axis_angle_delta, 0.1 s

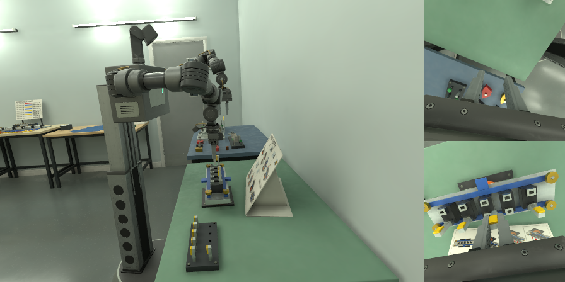R 449 -153 208, -1 0 -100, -18 98 0, 13. L 451 269 362, 0 0 -100, -93 -36 0, 36. Base. Camera 646 -1278 552, -17 96 -23, 98 16 -6

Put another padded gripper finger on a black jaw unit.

right position: 1.0 3.3 -0.8; rotation: 0.64 -0.77 0.05 0.4; gripper: 0.0
left position: 0.0 0.0 0.0
base: 0.0 0.0 0.0
